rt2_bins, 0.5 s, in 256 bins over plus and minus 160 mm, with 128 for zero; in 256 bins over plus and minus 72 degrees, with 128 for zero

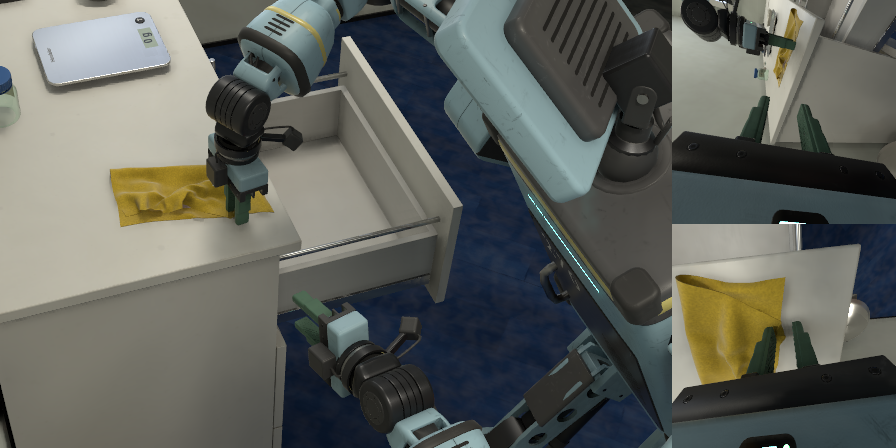R 423 -448 837, 1 0 -100, -13 99 0, 22. L 418 -172 898, 21 -95 -21, -4 20 -98, 36. Camera 813 730 2064, -30 -64 -71, -93 37 6

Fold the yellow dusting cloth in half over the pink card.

0 128 127 126 128 128 128 220 128 128 128 128 128 128 172
